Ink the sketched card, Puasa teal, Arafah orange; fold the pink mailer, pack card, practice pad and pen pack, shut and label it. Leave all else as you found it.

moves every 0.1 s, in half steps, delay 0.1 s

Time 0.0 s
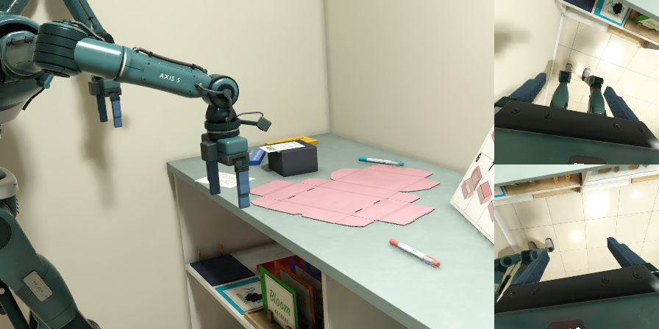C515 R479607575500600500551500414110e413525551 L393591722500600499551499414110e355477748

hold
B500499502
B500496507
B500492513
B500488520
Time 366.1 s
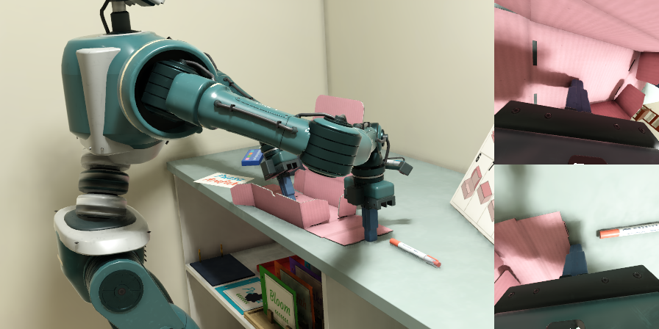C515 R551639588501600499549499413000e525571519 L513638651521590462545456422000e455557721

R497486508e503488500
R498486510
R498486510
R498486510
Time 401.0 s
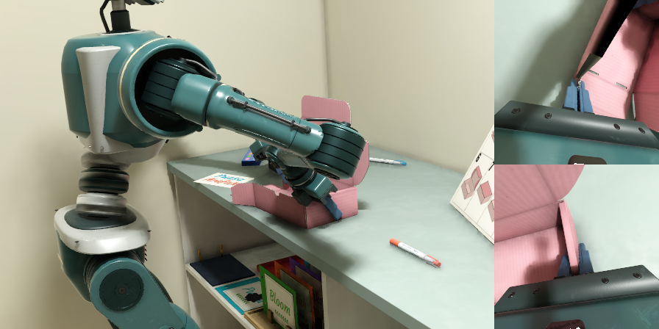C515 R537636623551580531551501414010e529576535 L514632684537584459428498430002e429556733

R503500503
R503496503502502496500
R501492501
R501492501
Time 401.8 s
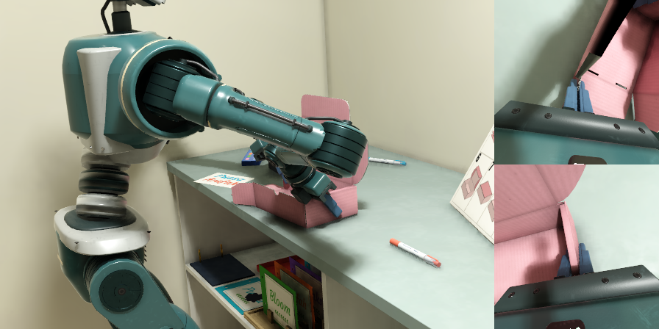C515 R537634623553579531550500414010e529576535 L514631683537583459428498430002e429556733

R503498503501500499505
R503502503
R501504504500502500490
R501506501
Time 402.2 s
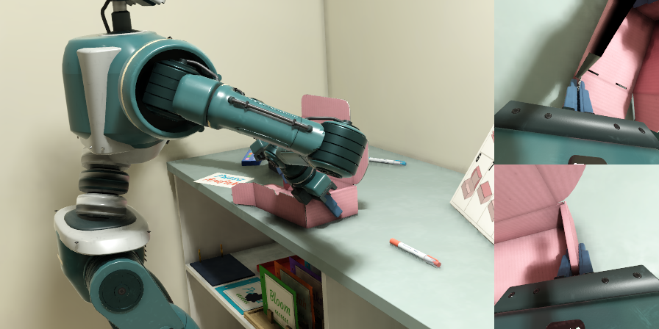C515 R537634623553579531551500414009e529576535 L514632683537583459429498430002e429556733

R501506501
R503506503
R503506503
hold
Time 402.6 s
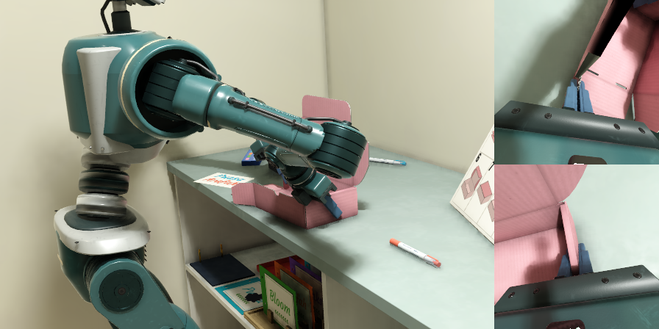C515 R537635623552579531551500414009e529576535 L514632683537584459429497430002e429556733

hold
L500500494497496500500
L499500493499488501500
L495500491499480501500
L492500488499476501500e499488501
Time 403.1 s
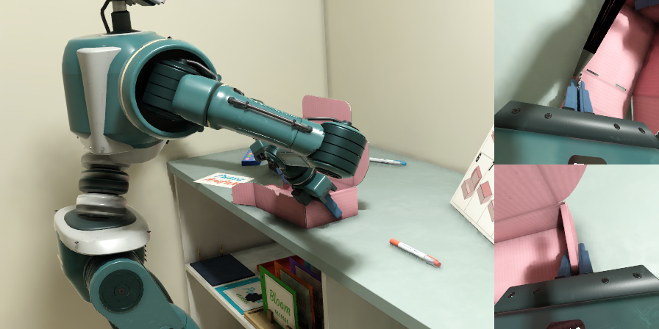C515 R537635623553579531551500414009e529576535 L514632683539584462434497425002e429556733

L493500487499472501500
R503506500 L493500484499470501500
L492500486499468501500
L493500484499468501500
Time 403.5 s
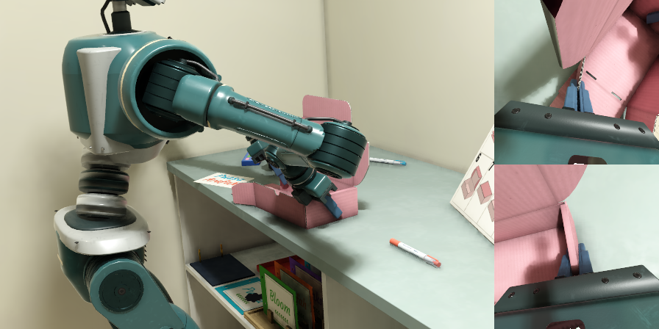C515 R537635623552579531551500414009e529576535 L513632682546584471450498414002e428555733

L495500483499468501500
L495500483499468501500
L495502483499468501500
L498502483499468501500
